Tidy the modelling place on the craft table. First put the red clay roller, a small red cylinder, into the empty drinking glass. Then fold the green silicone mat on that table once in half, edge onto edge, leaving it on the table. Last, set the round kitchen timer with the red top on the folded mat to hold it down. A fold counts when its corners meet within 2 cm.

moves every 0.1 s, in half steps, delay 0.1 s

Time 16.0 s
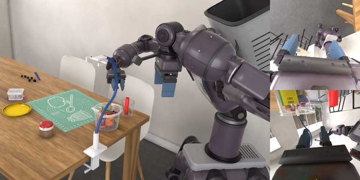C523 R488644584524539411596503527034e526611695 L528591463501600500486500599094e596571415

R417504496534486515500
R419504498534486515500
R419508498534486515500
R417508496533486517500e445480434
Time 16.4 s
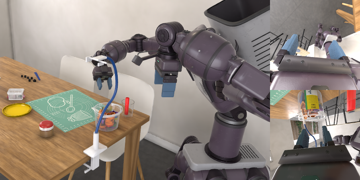C523 R471645584528561426592504538049e514609684 L528591463501600500486500599094e596571415

R416510498533486517500
R416510498532486518500
R416512498532486518500
R416514498533486520500
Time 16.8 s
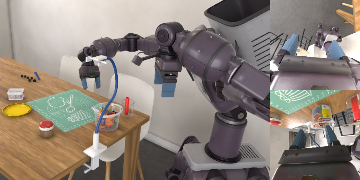C523 R454646583526579445587505548060e503606670 L528591463501600500486500599094e596571415

R416516498533486520500
R416518498530484520500
R413518498530484520500
R413520498531484523500
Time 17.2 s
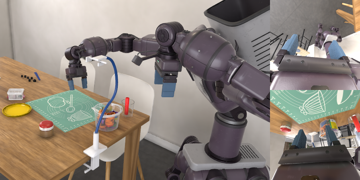C523 R437649583520592467581504558060e495603654 L528591463501600500486500599094e596571415

R414520497531486523500
R420520499529486521500
R426520499526486519500
R439518499521488515500
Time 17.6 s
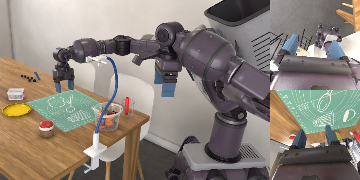C523 R419652583509599488575501566060e490602633 L528591463501600500486500599094e596571415

R454514499515492513500
R474508500508494509500
hold
R497504500
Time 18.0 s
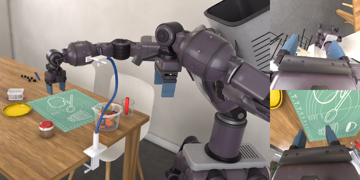C523 R410654583501600500571500571060e489603617 L528591463501600500486500599094e596571415

R498504499500500500500
hold
hold
R502502501 L499502502
